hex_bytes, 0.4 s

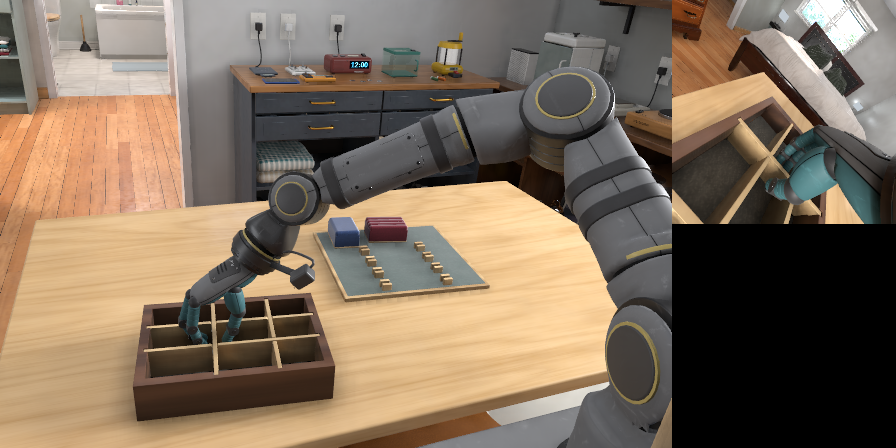R -130 458 590, -2 100 1, -96 -2 -27, 18, tips 12 24 104, 18 55 106, 4 54 105. Base. Camera 503, 3 43 90, 100 -6 0

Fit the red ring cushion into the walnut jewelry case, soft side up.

7CE7D57078047FF839C4F800800800800800800800800800800800800
